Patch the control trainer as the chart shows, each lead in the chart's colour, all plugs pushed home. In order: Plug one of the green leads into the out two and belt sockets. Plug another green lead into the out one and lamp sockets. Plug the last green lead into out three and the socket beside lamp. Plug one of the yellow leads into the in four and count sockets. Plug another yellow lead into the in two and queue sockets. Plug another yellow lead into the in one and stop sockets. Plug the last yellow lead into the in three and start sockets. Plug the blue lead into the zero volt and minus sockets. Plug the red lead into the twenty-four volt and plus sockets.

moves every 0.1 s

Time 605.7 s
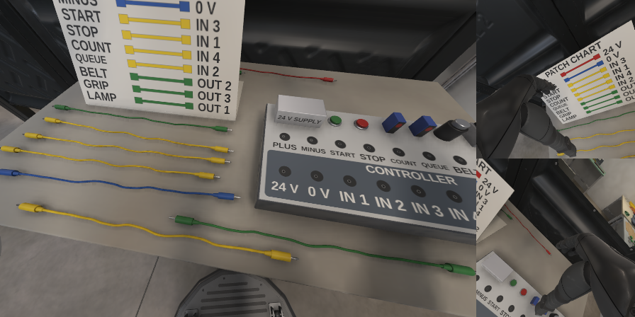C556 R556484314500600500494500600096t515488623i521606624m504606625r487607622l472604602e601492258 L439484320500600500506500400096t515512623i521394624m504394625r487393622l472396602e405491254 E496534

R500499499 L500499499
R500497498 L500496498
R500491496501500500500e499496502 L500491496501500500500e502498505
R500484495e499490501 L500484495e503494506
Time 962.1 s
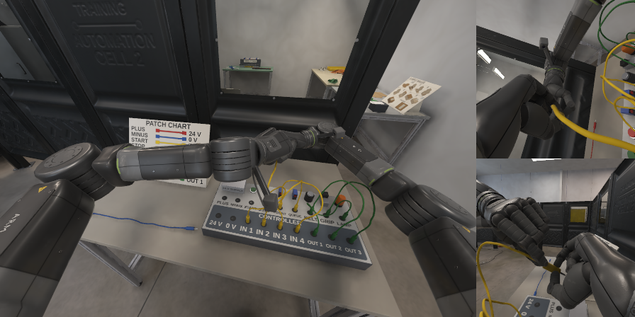C537 R523576350436556448425442531000t517535606i519555608m506545562r490543556l478542551e597574298 L525570343509574566415540467006t515469624i516438625m507457573r490460566l479461559e422554308 E500534

L499500499t499496501i500503501
L498500499
Lt500495500i501505500
Lt500494500i501506500
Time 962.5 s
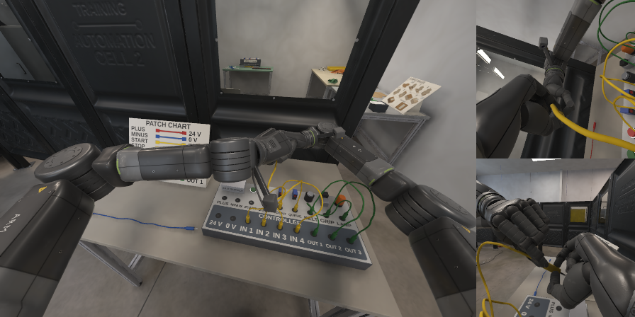C537 R523576350436556448425442531000t517535606i519555608m506545562r490543556l478542551e597574298 L525570344509574566415540467001t515465625i516441626m507457574r490460566l479461560e422554308 E500534

L499499499t500494500i500506500
Lt500499500i500506500
Lt501495498i501505498
Lt501487496i502513496m500500498r500500498l500500498
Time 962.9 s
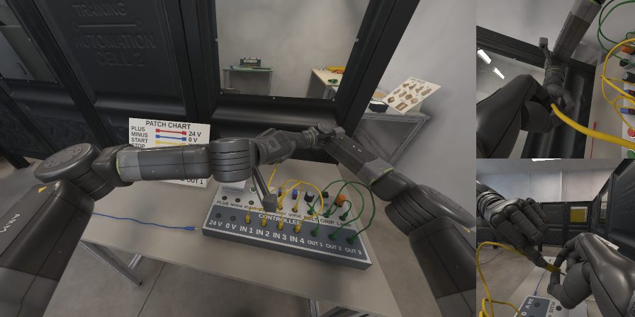C537 R523576350436556447425442531000t516535606i519555608m506545562r490543556l478542551e597574298 L525570343509574566415540467000t515464625i516445626m507457574r490460566l479461560e422554308 E500534

R499498498 Lt502482495i503515495m500500497r500500497l501500497
Lt501482495i502514495m500500497
Rt502512495i504485489 Lm500500497r500500497l501499497
R499498498499500501500t501506498i502493496 Lm500500497r500500497
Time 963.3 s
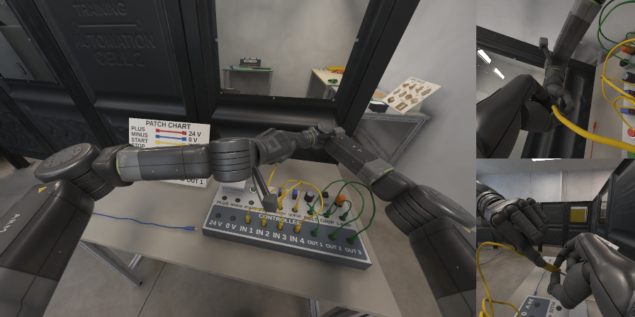C537 R523576350436556448425442531000t516535606i519555608m506545562r490543556l478542551e597574298 L525570343509574566415540467000t515463626i516447626m507457571r490460563l479461556e422554308 E500534

R499498498499501502500t500499500i500501500 Lm500500497l500500498
R499499499500502504500t500499500 Li502514495m500500497r500500497l500500498
R500499499500503504500t500498500i499502500
R506494505500502501500t500497500i499502499 Lt502481494m500500497r500499497l500499498
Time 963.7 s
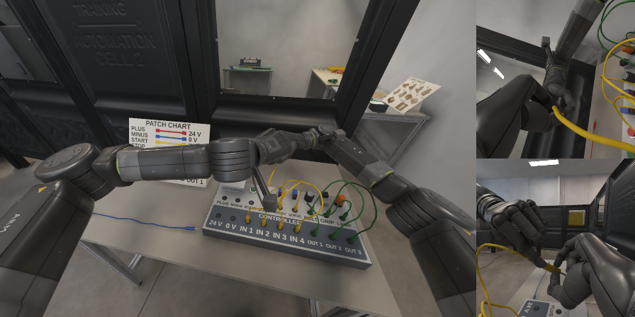C537 R523576350432553449428439533003t516533606i518557609m506545562r490543556l478542551e598575297 L525570343509574566415540467000t515464626i516448626m507457567r490460559l479460554e422554308 E500534

R514486513501501498500t500496500i499504500
R523477523503505499500t501493501i499509499m500499505r500499502l500500503 L497498501496499499500e498495499
R529473528505511503500t501496500i499507500m500499506r500498506l500499503 L493498504489498498500m500499498r500499498l500499498
R533469529507518507500t501498500m500501507r500499505l501498506 L490497506481497496500
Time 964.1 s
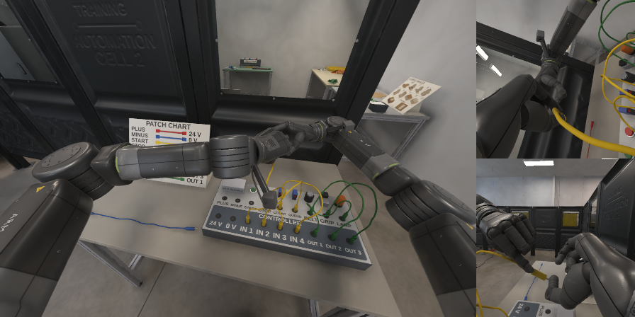C537 R531570358429554455430438536012t516527607i517565608m506544566r490542559l478541553e597570299 L524571344509578562416539463000t515464626i516448626m507457565r490459557l478459552e421553307 E500534

R533469526507523510500m500500506r500499503 L488498507476497495500
R531469523508525511500m500500505r500500502l500500503 L488502508474497495500m500499499r499498499
R530470521508525512500m500499504r500500502l500500502 L487508509473497495500
R530468518508525511500m500500502r500500502l500500502 L486518510473496495500
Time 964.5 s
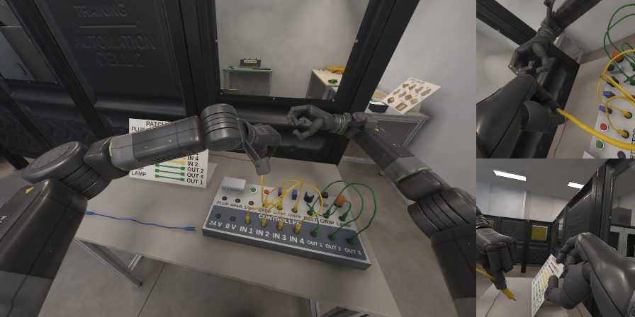C537 R543558370412546485453425547013t517527607i517566608m506544573r490541563l478540558e606571293 L520573347513593533420529448000t515464626i516448626m507455563r490457556l478458551e418553307 E500534

R531468516508526511500m500500502r500500502 L485527510473496495500
R533465513508526511500m500500501r500500502 L486538510473496495500e496521498
R534465511507526511500 L487546509474496495500
R533463507507526510500r500499501 L488551508477497496500
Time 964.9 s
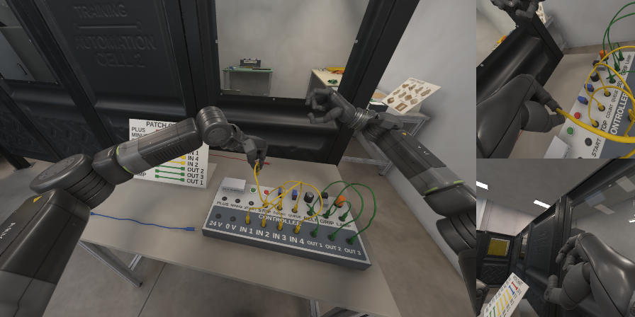C537 R555545377407532520482416550013t517527607i517566608m506544574r490541565l479540559e615573284 L515587350519598499424514436000t515464626i516448626m507455563r490457556l478458551e417561306 E500534

R531462504507526510500r500499501 L489554507480497497500
R525460501506526511500 L491553505485498497500
R519460498506525513500 L493552503489498498500
R507463495504525513500 L495544501494499499500
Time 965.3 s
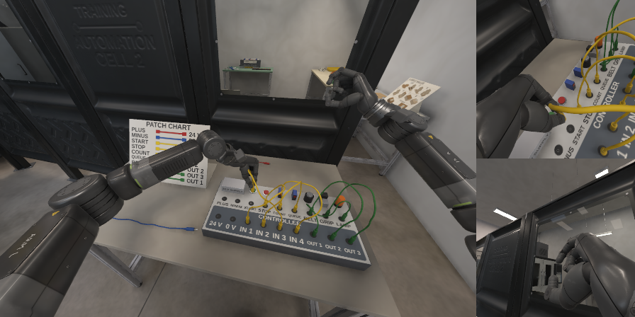C537 R566532380415519549507411546013t517527607i517566608m506544574r490540566l479540559e621575276 L512605351523595479426503432000t515464626i516448626m507455563r490457556l478458551e417574304 E500534

R495467493501525512500 L497534500e502515497
R484477492495524509500 L499520500
R478490493489521505500 L499508499500500500500
R481503495487516501500
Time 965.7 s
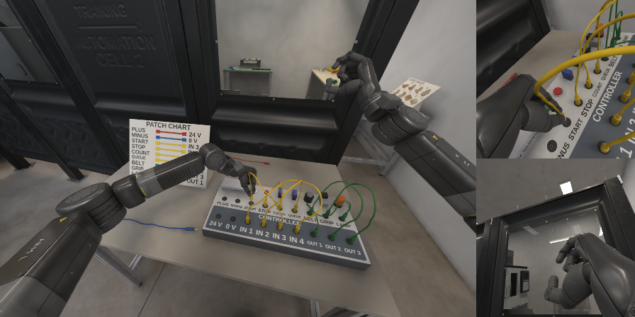C537 R563521378435510575535416542013t517527607i517566608m506544574r490540566l479540559e624571273 L512617352523594476427500432000t515464626i516448626m507455563r490457556l478458551e418578303 E500534

R487510497487512498500
R494510498491507497500
hold
hold
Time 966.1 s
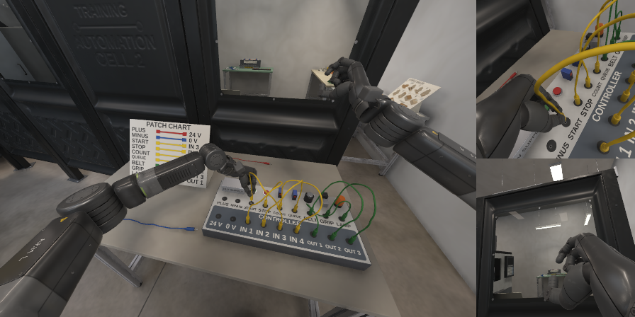C537 R561525378444521580538421548013t517527607i517566608m506544574r490540566l479540559e625564273 L512617352523594475427500432000t515464626i516448626m507455563r490457556l478458551e418578304 E500534

L499499499
hold
hold
L500501500498500501500
L501503501496500503500
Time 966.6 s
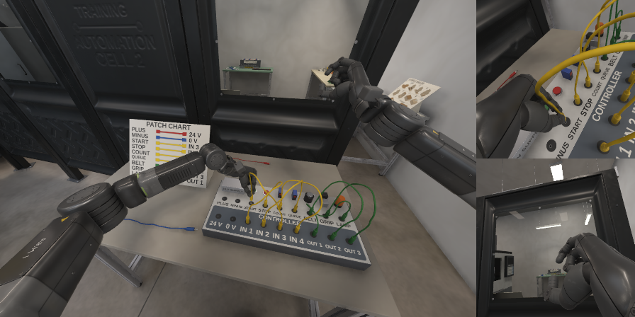C537 R560525378444522580538421548013t517527607i517566608m506544574r490540566l479540559e625564273 L512618352522594474427498432000t515464626i516448626m507455563r490457556l478458551e418578304 E500534

L501504501
L500504500
L499505499
L499505498
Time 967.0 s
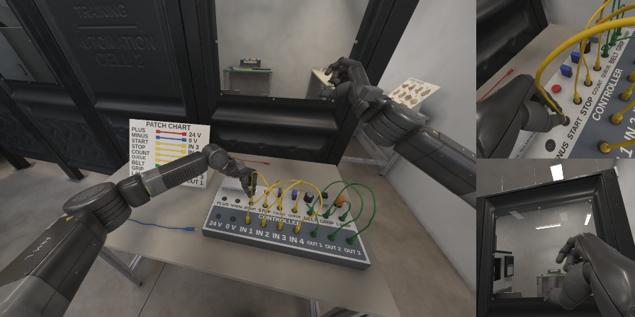C537 R560525378444522580538421548013t517527607i517566608m506544574r490540566l479540559e625564273 L512620352520594472427496432000t515464626i516448626m507455563r490457556l478458551e420578304 E500534

L499505498
L499505499
hold
hold
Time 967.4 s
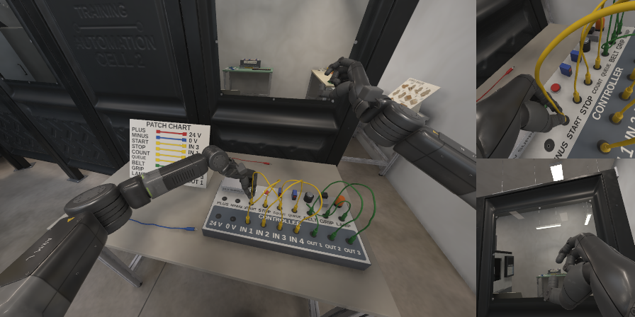C537 R560525378444522580538421548013t517527607i517566608m506544574r490540566l479540559e625564273 L512621352521594472427496432000t515464626i516448626m507455563r490457556l478458551e420579304 E500534

hold
hold
L498505498t502480493i503515494
L497507498t502479493i503516494
L497510498t502478493i503517494
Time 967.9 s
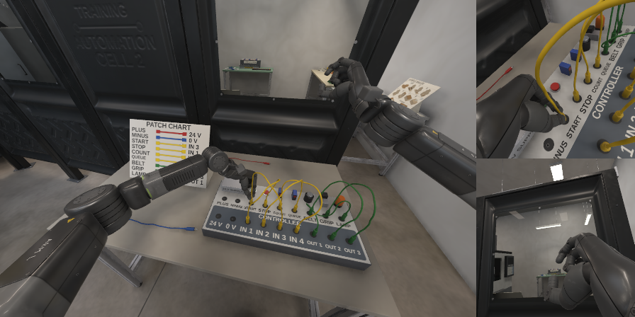C537 R560525378444522580538421548013t517527607i517566608m506544574r490540566l479540559e625564273 L512622352521594472427496432000t515464626i518448626m507455563r490457556l478458551e420580304 E500534

L498510498t502477493i502517493
L498512498
R499499500 L498514498
L498515499
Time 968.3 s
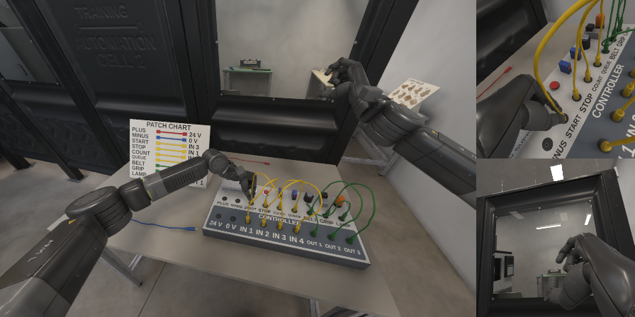C537 R561525378444522580538421548013t517527607i517566608m506544574r490540566l479540559e625564274 L512624352521594472427497432000t515463626i516447626m507455563r490457556l478458551e420581304 E500534

L498512499
hold
hold
hold
R500498486495499496500 L498506499499502502500t502480493i503515494m500500501r500500501l500500501
